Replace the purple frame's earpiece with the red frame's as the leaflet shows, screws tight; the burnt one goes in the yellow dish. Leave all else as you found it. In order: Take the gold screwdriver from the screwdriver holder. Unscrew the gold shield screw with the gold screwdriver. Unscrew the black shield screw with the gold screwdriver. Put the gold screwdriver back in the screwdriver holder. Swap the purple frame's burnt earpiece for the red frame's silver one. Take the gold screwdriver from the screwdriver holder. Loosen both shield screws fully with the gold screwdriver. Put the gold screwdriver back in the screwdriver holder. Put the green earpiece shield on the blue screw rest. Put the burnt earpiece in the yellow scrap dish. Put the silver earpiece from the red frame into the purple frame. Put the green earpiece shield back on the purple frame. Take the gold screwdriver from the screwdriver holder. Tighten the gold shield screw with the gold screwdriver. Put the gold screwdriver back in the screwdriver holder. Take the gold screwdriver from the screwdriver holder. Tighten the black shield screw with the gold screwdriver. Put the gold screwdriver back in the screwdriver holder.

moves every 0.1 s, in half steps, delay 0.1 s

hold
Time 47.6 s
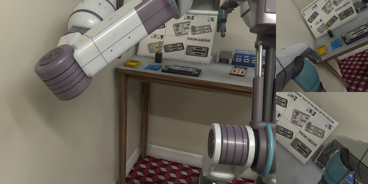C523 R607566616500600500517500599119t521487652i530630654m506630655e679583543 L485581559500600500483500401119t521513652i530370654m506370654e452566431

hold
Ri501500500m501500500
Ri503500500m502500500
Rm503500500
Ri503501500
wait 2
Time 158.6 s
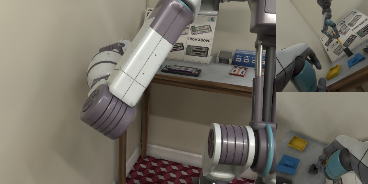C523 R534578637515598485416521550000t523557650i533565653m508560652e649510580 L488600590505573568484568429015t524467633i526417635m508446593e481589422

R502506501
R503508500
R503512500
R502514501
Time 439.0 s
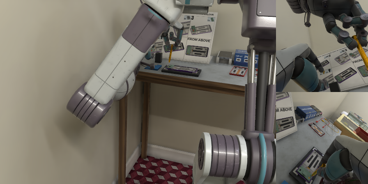C523 R543583597500600500599500483000t522548653i524570655m509555581e618506568 L521594622545536582504591458013t522465654i523418655m509446592e464602460

R500502500500494500500
R502504501500496500500m500500499
R500504500500496500500
R499504502500496500500
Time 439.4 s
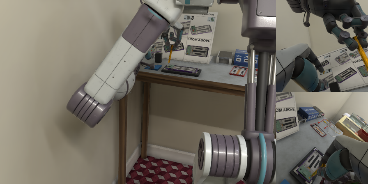C523 R543584597500600500599500487000t522548653i525570655m509556579e618505568 L521594622545536582504591458013t522465654i523418655m509446592e464602460

R499502502500496500500
R500502500
hold
hold
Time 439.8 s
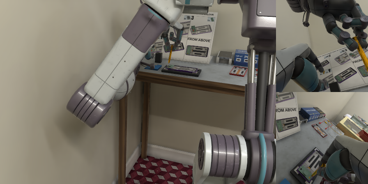C523 R543584597500600500599500489000t522548653i525570655m509556579e618505568 L521594622545536582504591458013t522465654i523418655m509446592e464602460

R500498500
R500496500
R497494500501498498500
R496492499501496496500
R494494498502494494500
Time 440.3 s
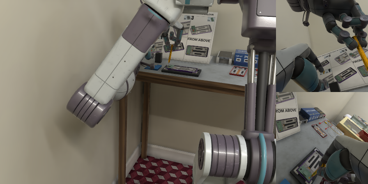C523 R543583597500600500599500490000t522548653i525570655m509556579e618504568 L521594622545536582504591458013t522465654i523418655m509446592e464602460

R492498497503492492500
R492500497504490491500e475484497
R492500497504490491500
R494500498502494494500
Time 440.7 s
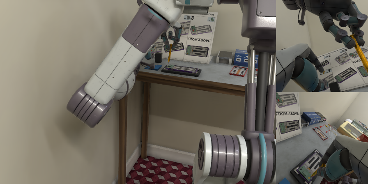C523 R542583597506600502600494495000t522548653i525570655m509556579e614502567 L521594622544536582504591458013t522465654i523418655m509446592e464602460

R496498499501496496500
R500502500
hold
hold
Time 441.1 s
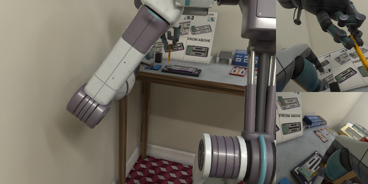C523 R541583596509600503600491499000t522548653i525570655m509556579e611501567 L521594622545536582504591458013t522465654i523418655m509446592e464602460

R502502501500498500500
R503502500500496500500
R503502500500494500500
R503502500500494500500
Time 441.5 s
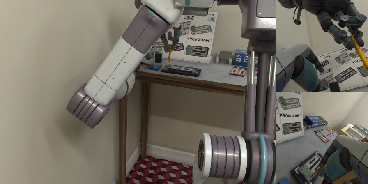C523 R541583596509600503600491501000t522548653i525570655m509556579e612501567 L521594622545536582504591458013t522465654i523418655m509446592e464602460

R502504501500496500500
R500504500500496500500
R500502500500494500500
R500502500500494500500
